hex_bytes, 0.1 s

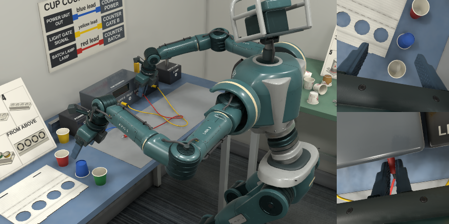R -137 892 1774, -27 95 18, 56 0 83, 11. L -292 787 1175, -45 87 22, 44 0 90, 80. Base. Camera 940, -1 49 87, 100 2 0

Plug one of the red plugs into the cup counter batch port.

809800803800800800FFF800800800800800800454800800800
